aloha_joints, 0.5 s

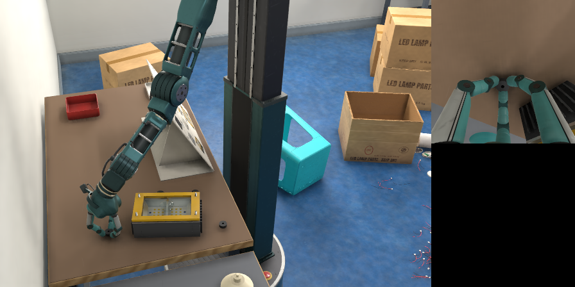R joints -22 28 36 -40 -36 -117, 530 134 16, 0 0 -100, -97 24 0, 18, tips 0 -18 152, 14 8 153, -15 9 152. Torso joints 844. Base. Camera 867 1204 1117, -46 -67 -58, -83 56 0
[-0.379, 0.489, 0.624, -0.696, -0.634, -2.048, 0.12, 0.000, -0.018, 0.152, 0.014, 0.008, 0.153, -0.015, 0.009, 0.152, 0.844, 0.000, 0.000, 0.000]

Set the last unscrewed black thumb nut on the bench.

[-0.379, 0.493, 0.614, -0.700, -0.630, -2.043, 0.15, 0.000, -0.020, 0.152, 0.016, 0.010, 0.153, -0.017, 0.010, 0.152, 0.844, 0.000, 0.000, 0.000]
